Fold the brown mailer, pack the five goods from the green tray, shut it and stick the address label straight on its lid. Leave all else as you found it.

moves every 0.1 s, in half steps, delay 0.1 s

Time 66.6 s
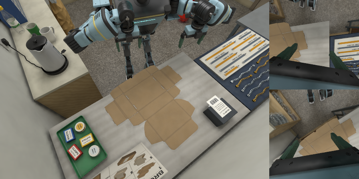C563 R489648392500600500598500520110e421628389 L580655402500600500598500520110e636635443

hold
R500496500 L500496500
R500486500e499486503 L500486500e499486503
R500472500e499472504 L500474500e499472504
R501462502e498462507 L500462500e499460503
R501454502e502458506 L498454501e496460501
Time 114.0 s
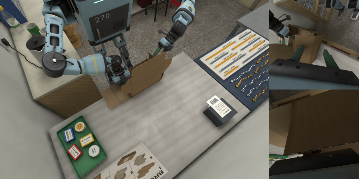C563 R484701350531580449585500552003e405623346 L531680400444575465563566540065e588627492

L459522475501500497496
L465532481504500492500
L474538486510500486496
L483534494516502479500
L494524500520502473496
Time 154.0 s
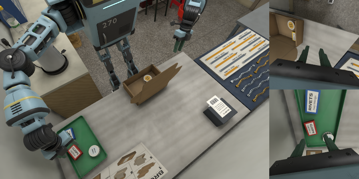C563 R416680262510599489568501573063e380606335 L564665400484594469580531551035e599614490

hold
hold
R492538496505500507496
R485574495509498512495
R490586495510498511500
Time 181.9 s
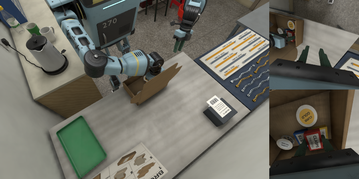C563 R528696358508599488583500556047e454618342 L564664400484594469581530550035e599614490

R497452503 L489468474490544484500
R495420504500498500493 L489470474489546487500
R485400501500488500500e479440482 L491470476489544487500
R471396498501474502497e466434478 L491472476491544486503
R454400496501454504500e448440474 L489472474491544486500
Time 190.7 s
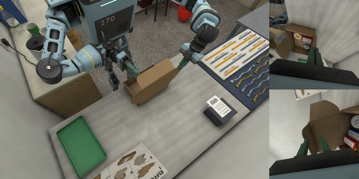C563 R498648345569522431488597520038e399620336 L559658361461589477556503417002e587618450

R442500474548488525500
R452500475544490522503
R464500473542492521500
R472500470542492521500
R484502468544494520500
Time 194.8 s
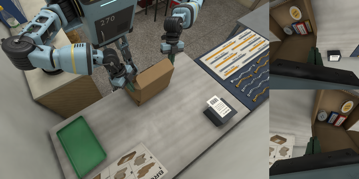C563 R494659330540588474554501584002e398591335 L547658367509588454598500519002e589618453

R500520534486556484500e549516495 L468518512480446492500
R493526539477548479500e554526495 L466524517472454487500
R486536537470530475500e550536497 L470534524463470481500
R481544535462514471500e542558498 L474542529457486475500
R478550532460504472500e537576501 L479548529457496471500
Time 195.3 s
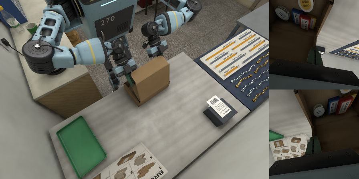C563 R494663339538570439585499552002e411597334 L539663370542570443579502561002e581627443

R478554527456498473500e539586507 L482552528459502468500
R481556524455494476500e538594516 L486554526460506466500e475546501
R482558520454492479500e519610523 L490556525461508463500
R487546516464494483500e500594523 L492544518470506470500e475546507
R493524509e494548513 L495522510
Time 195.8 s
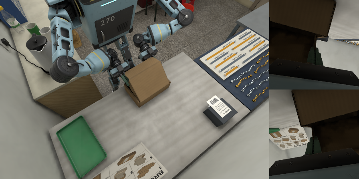C563 R489675346553528420584497554002e420623337 L534675377555529422581503558002e574641443

R497506503501500502500 L499504503501500497500
L500504500502500499500
L500504500
hold
L500500500500500500500
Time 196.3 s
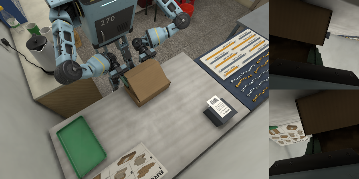C563 R487679347556514418583500556002e420629339 L533679379556515418583500556002e572644444

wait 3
R499504503503500503519 L501500502502500499519
R495502504506500504523e481508501 L501500508505500502524e506508517
R478494515517500513500e447506496 L494492530519500512500e514516539
R457486518531500521503e417494494 L496484548534500522509e527506550
R450488484537500525500e385472493 L538490539539500526500e552468562
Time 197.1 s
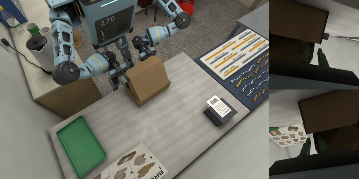C563 R485678349555522419583500556025e414630339 L533678382555523420583500556026e574646448

R452498443538500529505e375438495 L582498521542500527504e575432577
R461502416540500528500e390414497 L593490511544506527500e573420588
R470502407539500526511e414410504 L584478508546512526506e557430592
R489498417539500526500e456422501 L551462505546520521500e537448565
R509492433539500526500e500432494 L518448502544528520500e520460531
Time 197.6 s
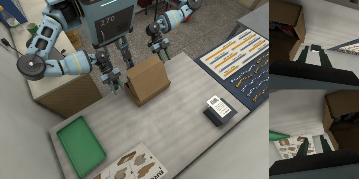C563 R474677336545558433583501556039e386613338 L549675389543561434584498553038e590631469

R524490444542500527513e528448490 L496444501541534519507e513464506
R533486450540502528500e543470489 L487442500537538514500
R537482455539502526512e553490489 L479442501536542512507
R544486463541500525500e572496488 L468446499529546509500
R552490466540500528500 L458450496519550506500
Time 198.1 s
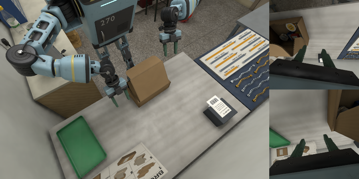C563 R480673318524590463583501556068e393602335 L551658389511590457598497520052e594619471

R565494480537500525507 L450454493513556502506
R586504507530500519500 L440460488509562497500
R598518528523500515503 L430466477505564490503
R604524541515500512500e631520527 L424472460504564477500
R600528546512500509500e622522536 L424482445504558464500
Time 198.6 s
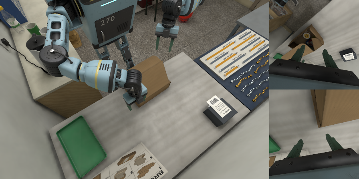C563 R501674316504600494583500556078e425604336 L535646386492594468594496465061e591612458

R593534556514500510500e618532548 L424490432503550456500
R579538558516500509500e605536553 L430496430502544452503
R562538554512500504500e577534548 L441496437501538455500
R545530541506502500505 L455496453500528464500
R522514520 L477498477498514482500
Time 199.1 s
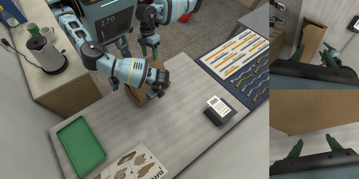C563 R524683331496600508582499557078e454612349 L516643368516594471560467427064e572601426

R506506504 L496502495499504496500
R502500499498500501497
hold
hold
hold
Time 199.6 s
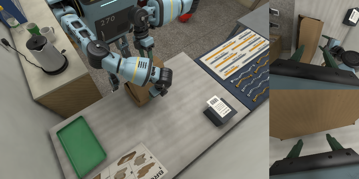C563 R527685334496600508583499556080e457614351 L513643365521593469552462423064e567599422

hold
hold
R500524500499500498500
R497542503 L499504498
R493536509503498503500 L504524492497500497500
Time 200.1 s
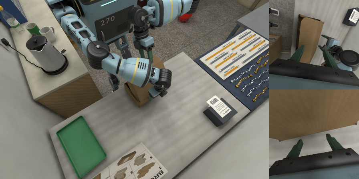C563 R527688334496600508583498556080e457615351 L513643365521593469552462423064e567599422

R491518512507498506500 L508546486492500496500
R495508508 L501556497492500496500
L494554513492500496500
L486550520494500496500
L487552522496500495497
